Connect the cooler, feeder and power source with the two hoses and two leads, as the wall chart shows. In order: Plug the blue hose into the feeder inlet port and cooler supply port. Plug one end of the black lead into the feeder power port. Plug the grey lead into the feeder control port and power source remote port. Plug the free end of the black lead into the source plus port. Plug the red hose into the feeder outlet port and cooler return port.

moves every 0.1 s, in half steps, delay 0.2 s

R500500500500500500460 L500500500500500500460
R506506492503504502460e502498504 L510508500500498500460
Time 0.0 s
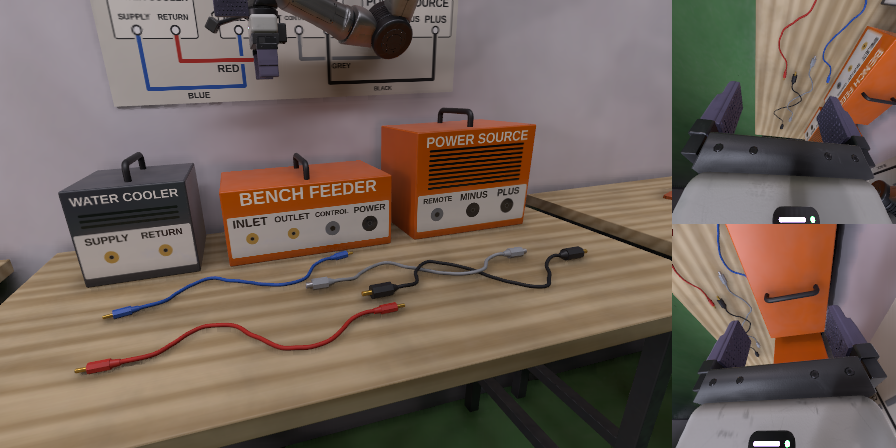C520 R459495460500600500474500597094e529469498 L471482357496600500473499596094e518436289

R516518477508508503460e507504500 L524520500499496502460
R533532458515514506500 L546538499498492503500
R545544441520520510500 L563552499495488506460
R555548431522524514500 L575558495495486506460
R556546430523524516500 L578558498497484508463
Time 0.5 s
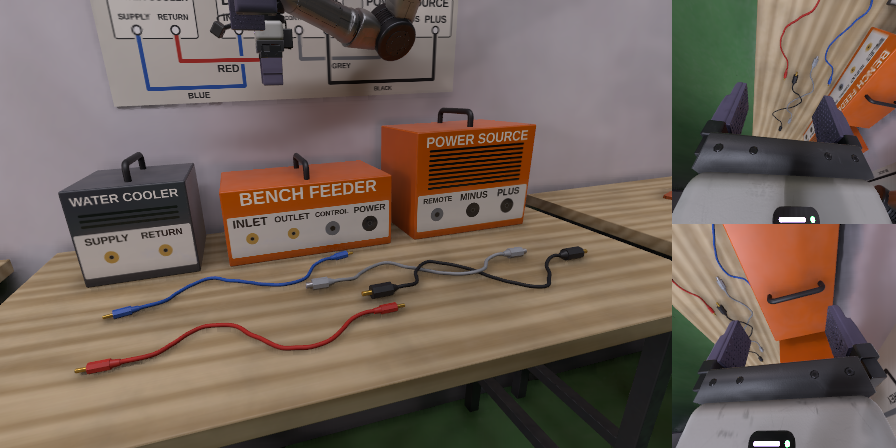C520 R466502451495599512486487598094e532472495 L482491357493600497466500594067e523441287

R560542428521524518460 L580556496497484508500
R563540427520522520460 L581556497494484508500
R565536428518520523460 L581556497494482508500e544536490
R565534434516518526500 L581556497494482508500
R571530440513516529500 L579556493494482508500
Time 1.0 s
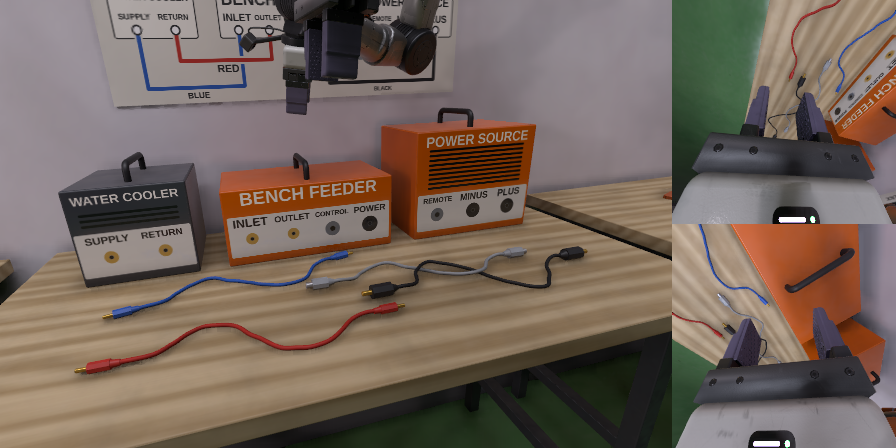C520 R480511434483594531508470595057e542482481 L500504356487599492454501589035e535451283

R582528446509514531500 L577554492496482509500
R590526454502512531500 L576552491496480509500
R593528464498512530500 L574552490495482506500e551532495
R595534475491510526500 L574554490495482506500e550530497
R596540481483508520500 L573554489495482506500e554530497
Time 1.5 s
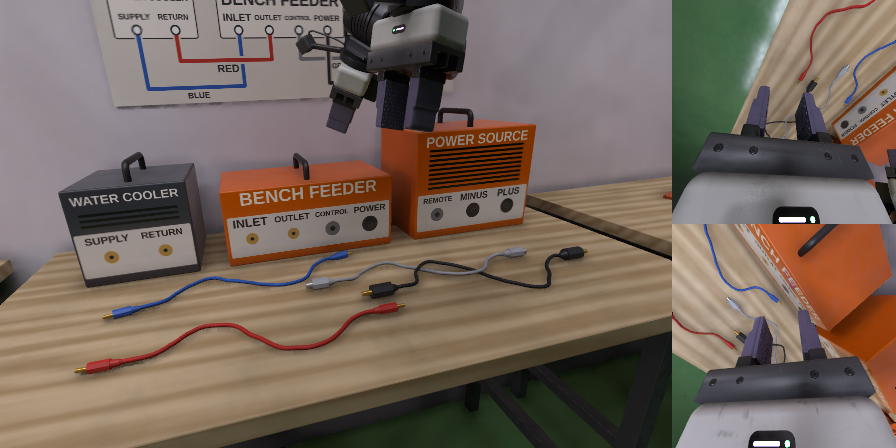C520 R501518422464584539528470591035e560486474 L520518354482597485440501580035e549461282

R594548489477508508500 L576556491495484506500e559530501
R590556496472508497500e565476533 L576556494495484506500e556528504
R586562501471506489500e553474539 L578556495495484506500e558528505
R585564502470504483500e548474540 L578556495496484505500e557526507
R573554501473504480500e535478533 L570550496498488503500e550522507
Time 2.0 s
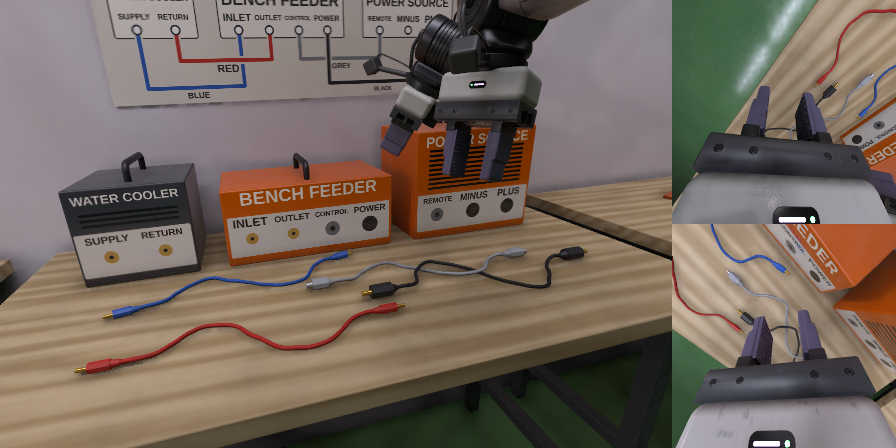C520 R525531419462589525537490592035e578481481 L539533352479595478428500570035e563469282

R552542500479502482500 L552538496498490503500e538516505
R527524500488500489500 L531522498e522508504
R511510498495500496500
R503502500 L501502498
R500500500
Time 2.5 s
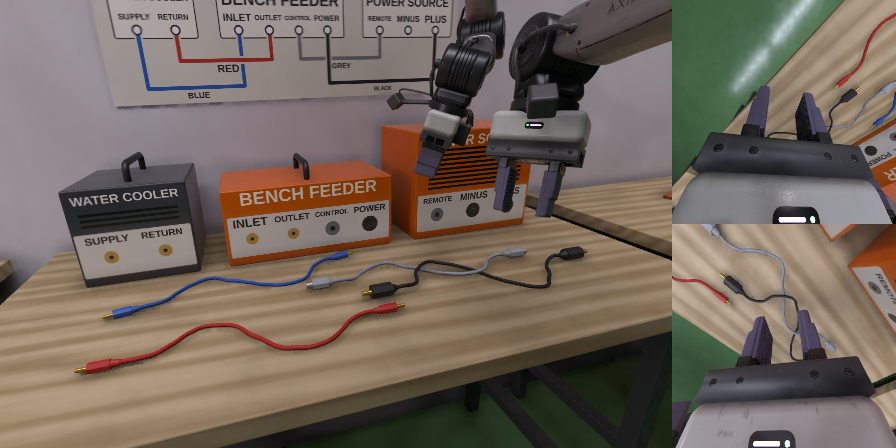C520 R537541419473596511538500593035e584477486 L551541351478594475423499564035e571472284

hold
B501500498
B503500493
B506500486
B510500479
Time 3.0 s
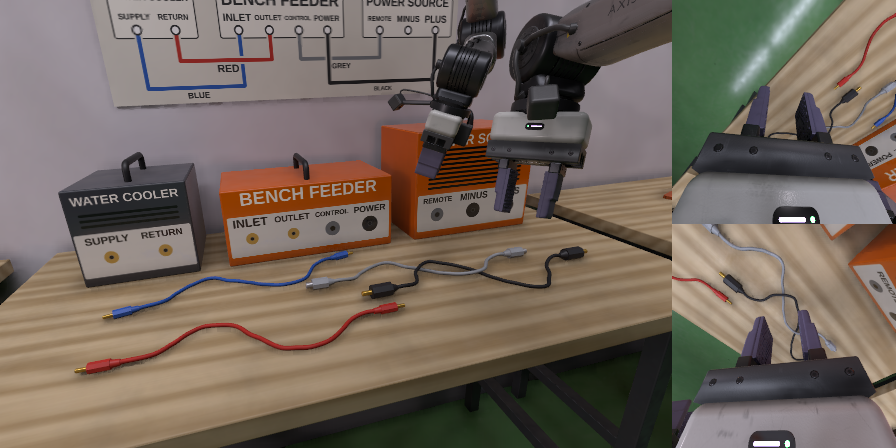C520 R537541420473596511539500592035e584477486 L550541351478594475424499565035e570472284

B514500472
B518501465
B522501458
B525502452
B529503446
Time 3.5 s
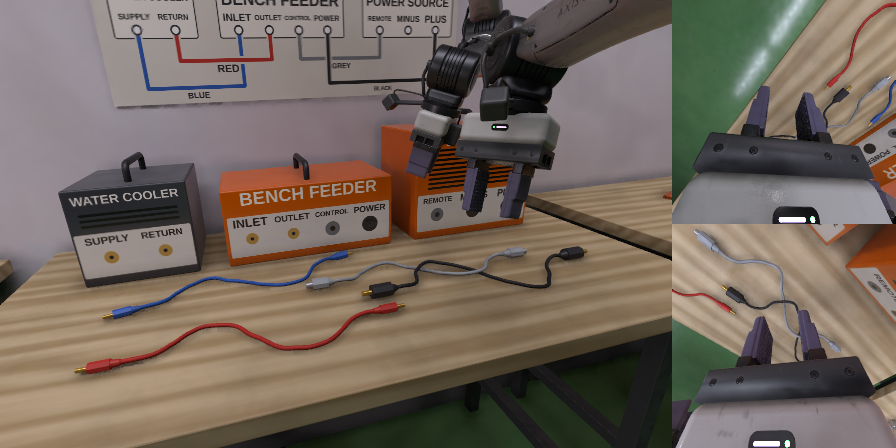C520 R533541422474596514548500588035e586477483 L539541353476594477431500573035e551472284

B532505441
B536507435
B540509430
B543512426
B545516423
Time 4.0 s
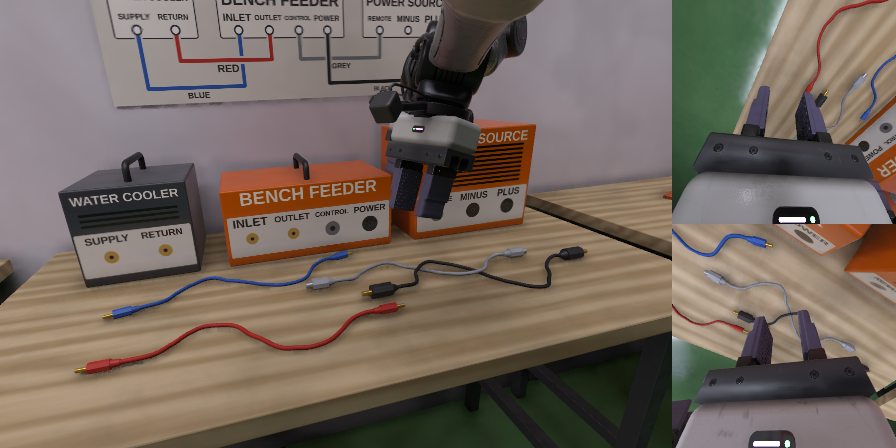C520 R524541426478596519566500575035e589477474 L514541357471594483449499586035e511472287

B547519419
B548523416
R499500502500500500500 B549527414
B548530413
B548534411
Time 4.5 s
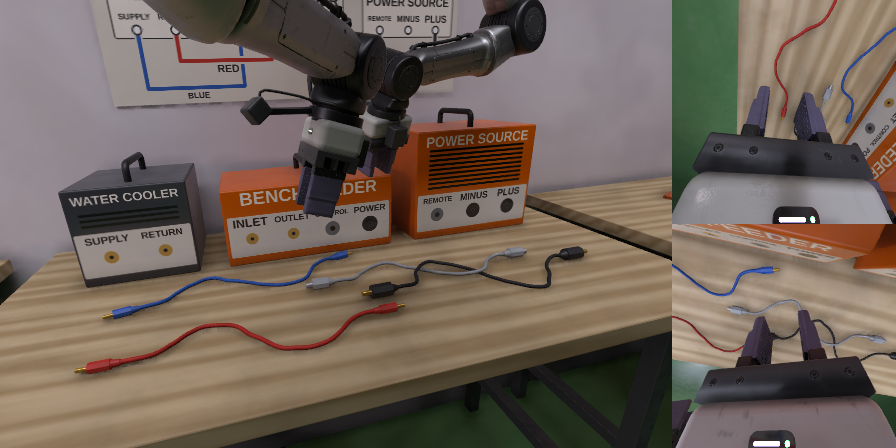C520 R511541428485596525585500553035e588477455 L482541364468594492476499597035e458472298

B545538411
B543540411
L501500498 B540542412
B536543413
B531544416
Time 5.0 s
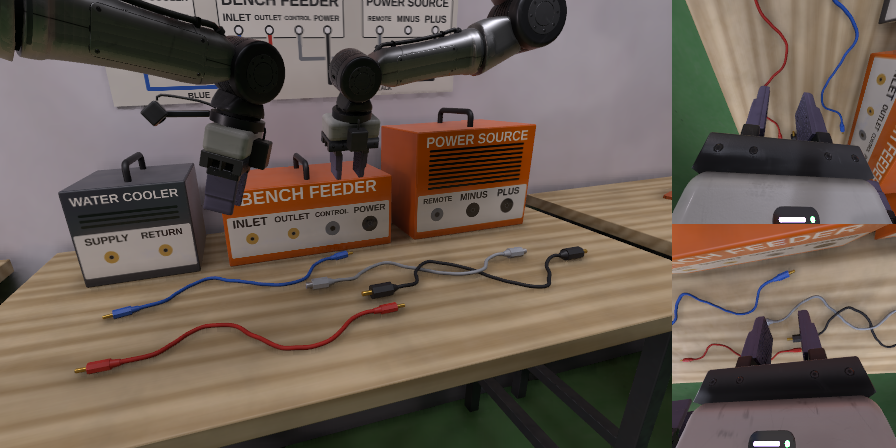C520 R498541425493596528597500523035e579477426 L450541374467594503508499600035e407472318

B527544418
B523543421
B520541425
B516539429
B512536434
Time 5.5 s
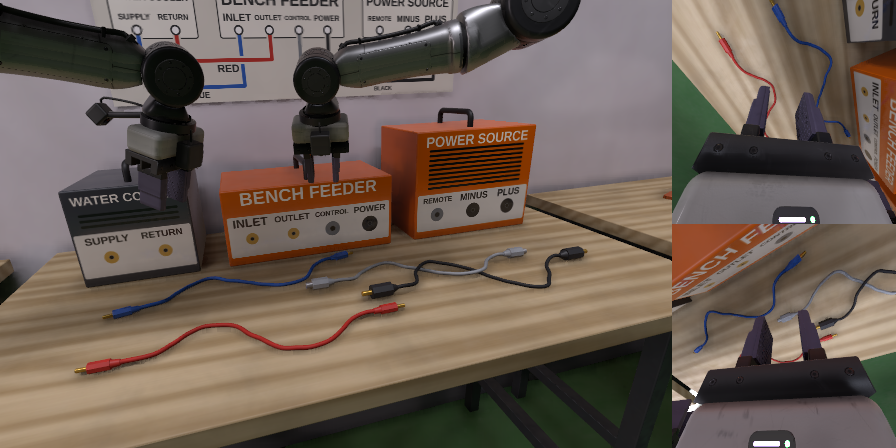C520 R488541417502596529600500494035e567477394 L428541382469594513536499593035e371472341

B509533439
B507529444
B506526449
B504522456
B502519463
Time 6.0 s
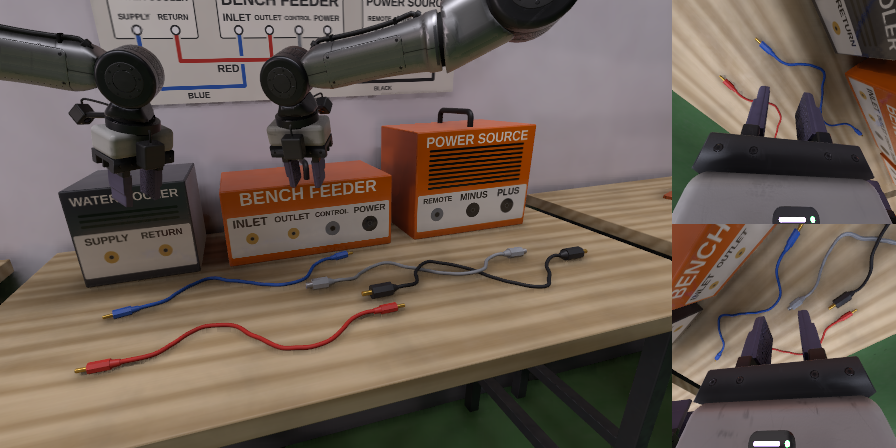C520 R482541409508596528596500473035e554477370 L416541388473594519555499583035e351472360

B501515470
B501511476
B500508483
B500504491
hold
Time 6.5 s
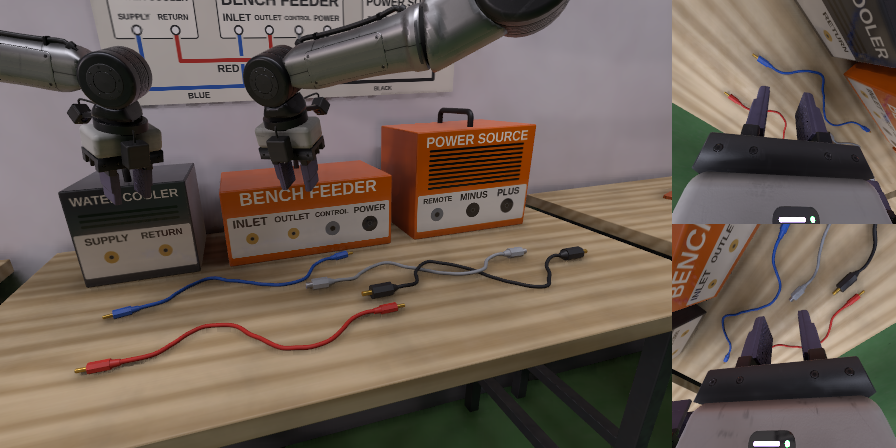C520 R480541405511596527593500463035e548477359 L412541390475594522564499577035e345472370

hold
hold
hold
hold
hold
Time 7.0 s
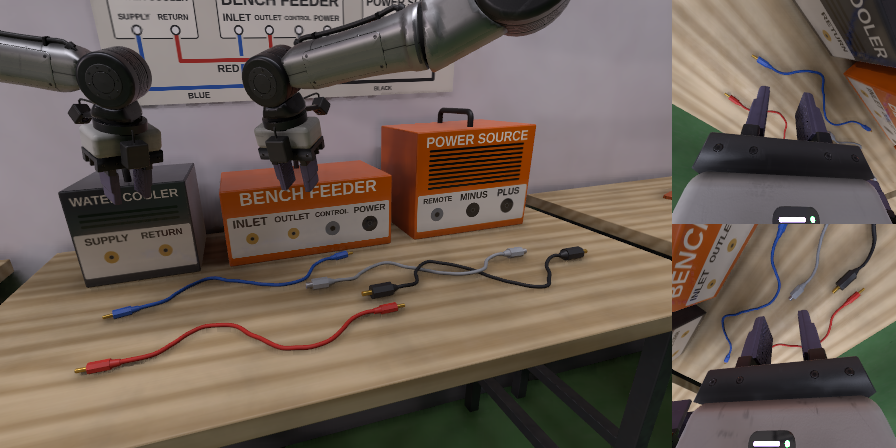C520 R480541404511596527593500462035e548477358 L412541390475594522564499577035e345472370

R502506504500504500518 L498506499500496500500
R507512510500508500500 L497512498500488500500
R513526519500514500500 L495524496500478500500
R518540526500520500500 L494536495500470500500
R520546534500524500500 L492544494500464500500
R521544540500526500500 L490546493500462500500e517514480
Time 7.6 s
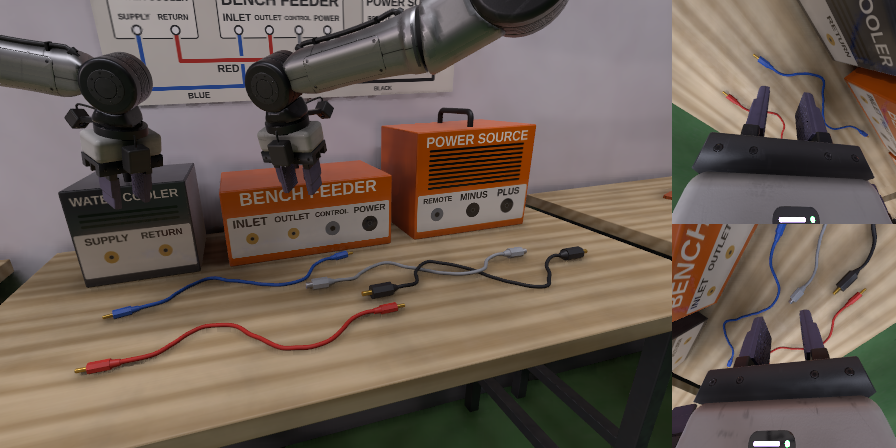C520 R482545407513596526590500456047e546478359 L412545390473594519555500583035e347474367

R519542541500526500500 L490546493500462500500e517514483
R517542537500526500500 L492546494500462500500e519514481
R518542533500526500500 L491544491500462500500e521514478
R521542533500526500500 L492544494500462500500e522514469
R521542533500526500500 L492544494500462500500e528518458
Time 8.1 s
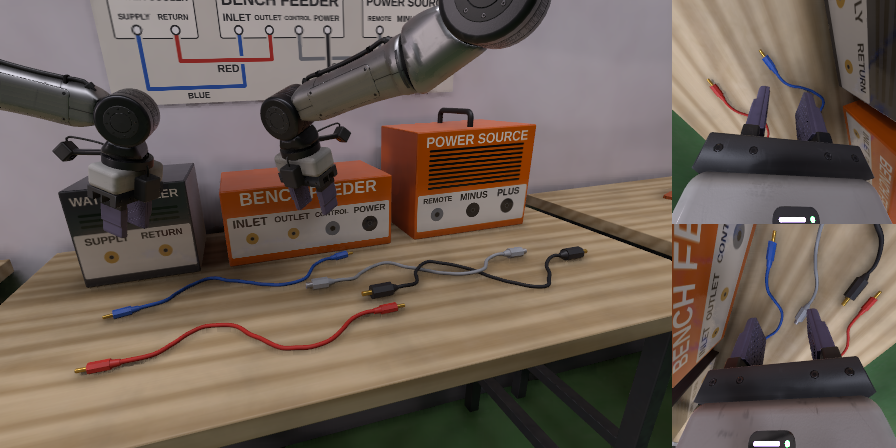C520 R488557418519596522575500434053e539482362 L409558388467594507521500598035e352478362

R521542533500526500500 L494546491501462498500e534520453
R518542530500524500500 L495546494501462498500e537520455
R515540531502524501500 L491546496500462500500e539518459
R518540530500524500500 L492544497500462500500e543518465
R517538527500524500500 L494542495502466501500e542514469
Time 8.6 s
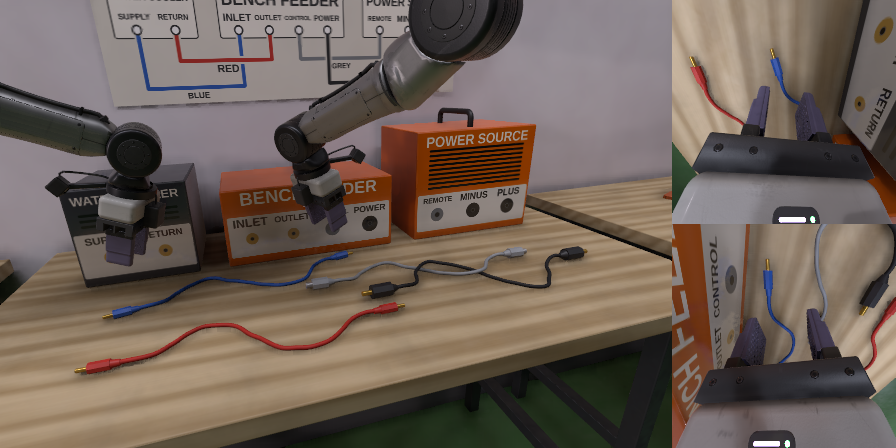C520 R493567425523596517560500420053e533485367 L407569387467594497489500599035e360483351

R515530521500518500500 L496532499502474501500e534512478
R508518513500512500500 L497520498500484500500e523508485
R504508505 L498510499500492500500e511504491
hold
hold
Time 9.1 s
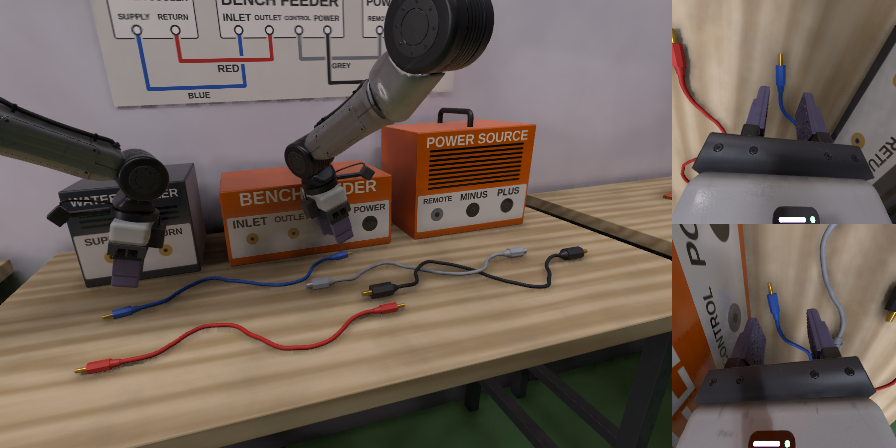C520 R496575430526596513546500411053e528487371 L405577386469594489466500594035e368485346

hold
R494522501 L497520500500490500500e520504493
R489542502500500500492 L498542499500482500490e543510489
R489554502 L501554496500480500500e554514490
R496552499 L502550497500482500500e552512496
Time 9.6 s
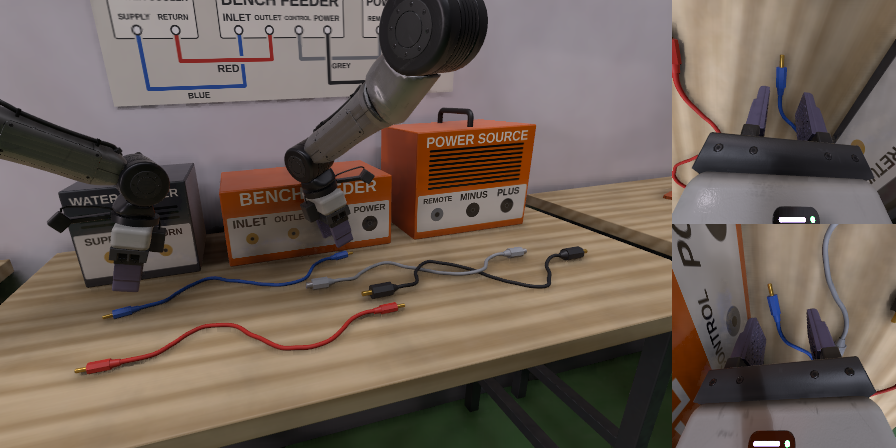C520 R495579431526596514546500411053e525487374 L405581386469594487460500592035e372486345

R500542500 L501538498e542508501
R500526503 L501526498e530504500
R499514502 L498516499e520502497
R499508502500500500460 L500508500501500498475e514500495
R500504500500500500460 L500502500e510500493
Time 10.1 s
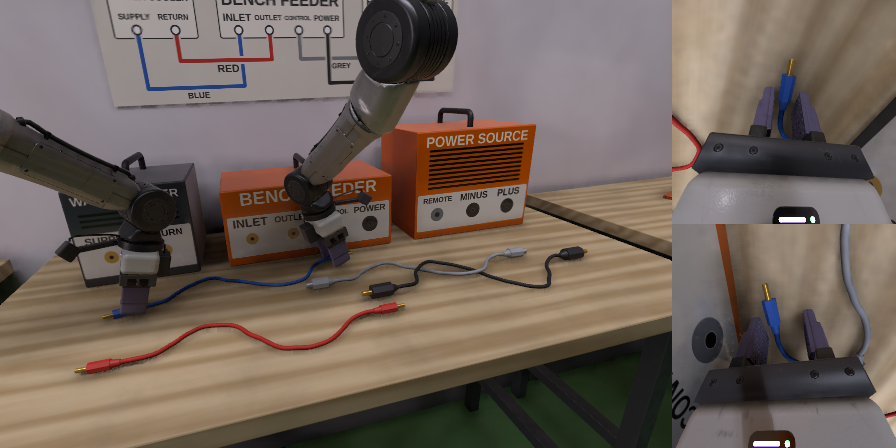C520 R495589431526596513546500411045e520489378 L405591386470594484453500588025e382488345

R502502501500500500464 Le511500491
hold
R503500500 L501500498
hold
hold
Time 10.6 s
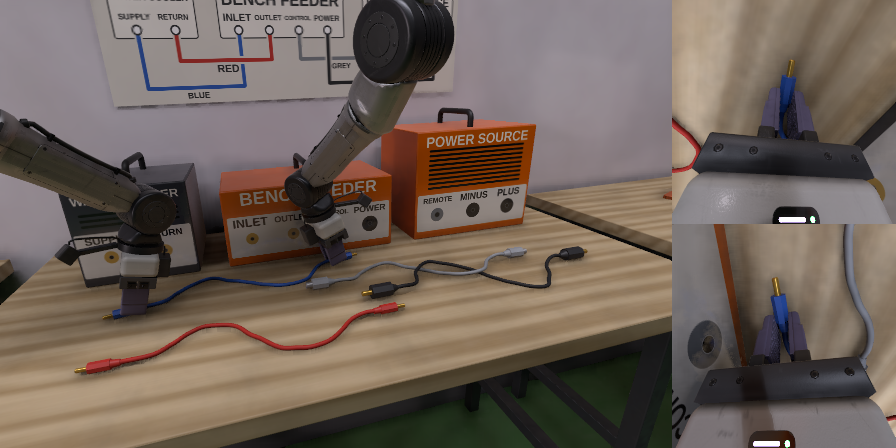C520 R495589431526596514546500411014e520489379 L405591385471594485453500588014e384488343

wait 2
R501490496 L498492499
R500478493500496500500 L498482499500504500500
R495472489500490500500 L497472498499512502500
R486470492500484500500 L496470502499522502500
R477478491500478500500 L492478504500530500500
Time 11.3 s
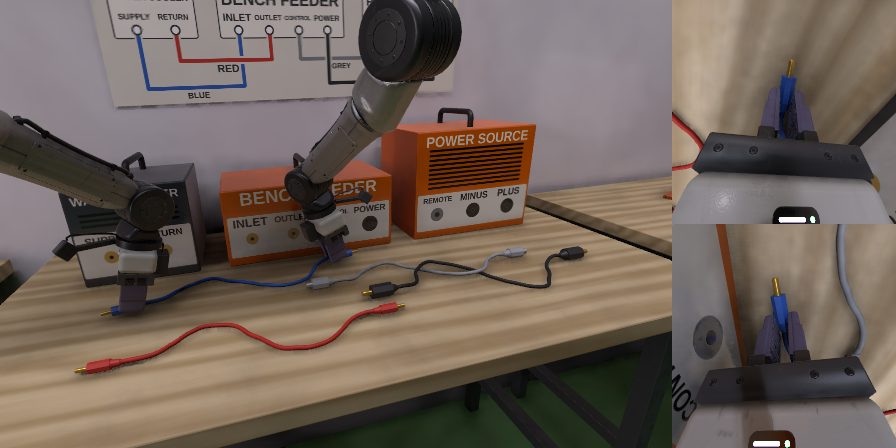C520 R495585429525596515550500414014e522488376 L405587385470594486458500591014e382488341

R471486492500474500500 L489488505500536500500
R471494489500472500500 L488494506500538500500
R470494490500470500500e508500503 L488494506500538500500e468494506
R469494488500470500500e509500504 L489492505500538500500
R469494488500472500500 L488492506500538500500
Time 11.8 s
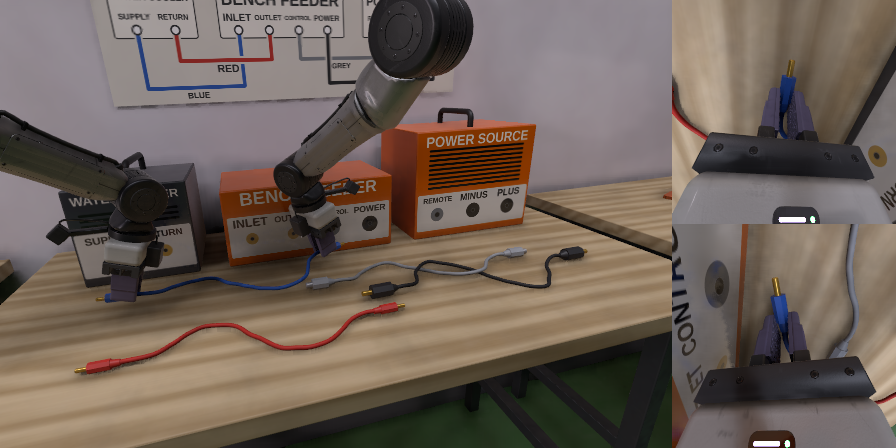C520 R488582427522596520568500426014e525488374 L403584386467594495485500599014e375486340

R467492484499472502500 L491492506500538500500
R467490484499472502500 L489492505501538498500
R469490482500472500500 L491492506501538498500
R470492483500472500500 L488494506500538500500
R470494483500472500500 L490494507500538500500
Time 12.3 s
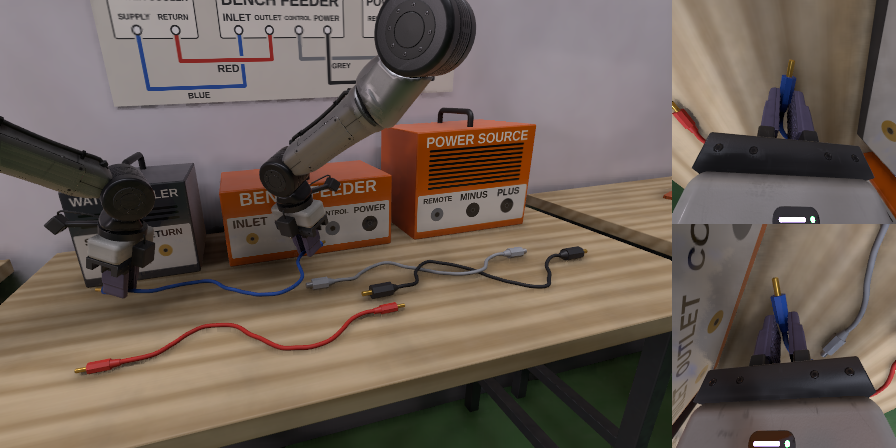C520 R479580424516596524584500446014e526487374 L400582388468594507520499598014e368485340

R471494486502472501500 L490494507500538500500e469490512
R470494483500472500500 L489494505500538500500e466488512
R470492483500470500500 L488492506500538500500
R467492484500472500500 L489494505500538500500
R467492484500472500500 L488494506500538500500
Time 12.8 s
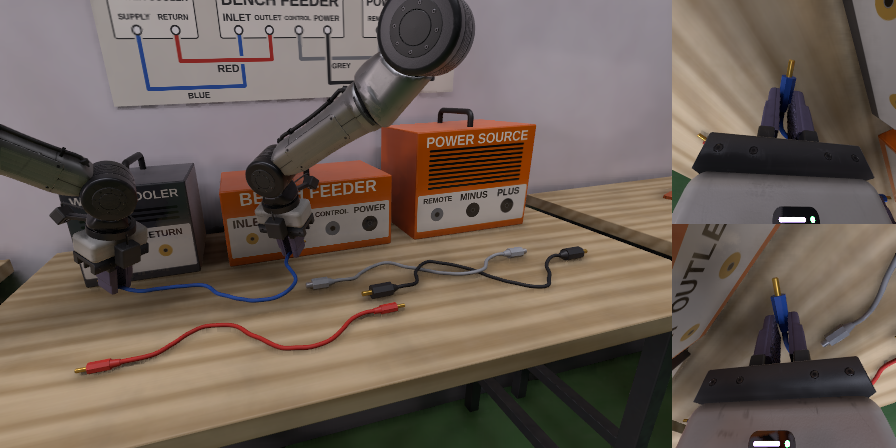C520 R471578419509596528595500470014e526487374 L397580389472594518552499586014e360482343

R466492482499472502500 L488492506500538500500
R467494481499470502500e502500511 L489492505500538500500
R469494482500472500500e499502514 L489492505500538500500
R471496486500472500500 L491492506500538500500
R471496486500472500500 L490494507498538499500e469484519
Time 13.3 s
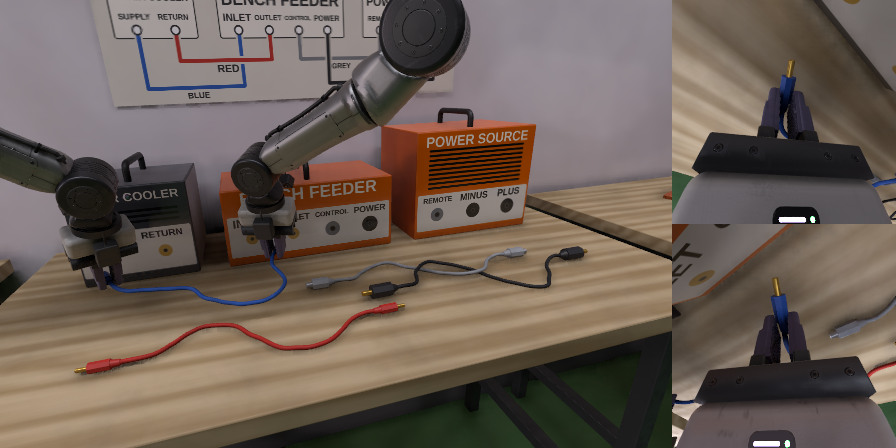C520 R463576415501596529600500495014e526487376 L395578390479594526578499563014e353479345

R469496488500472500500 L490494510498538499500e471484523
R462496502500472500500 L486496522500538500500e474486528
R457500515500474500500 L484500533500534500500
R463502520500480500500 L484502535500526500500
R474502516500488500500 L487502525500516500500
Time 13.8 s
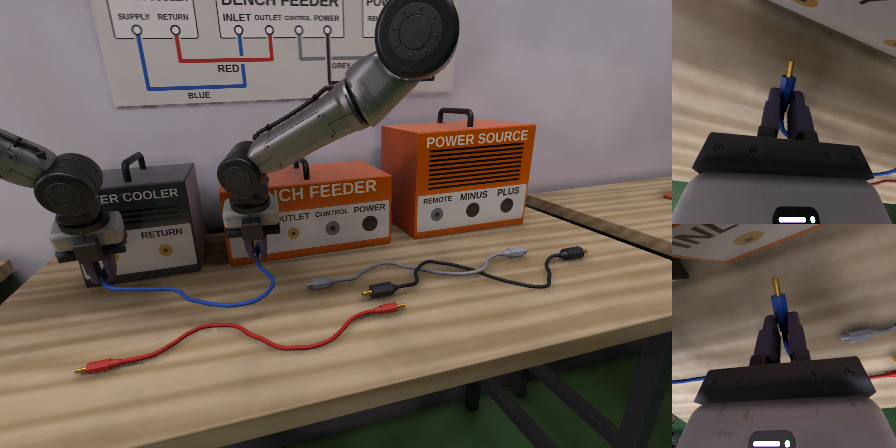C520 R453576414494596529598500520014e523488381 L392577394489594531594500534014e346475351

R488502506500494500500 L495502511500508500500
hold
hold
L500500500
R502498501
R510498507 L492500501
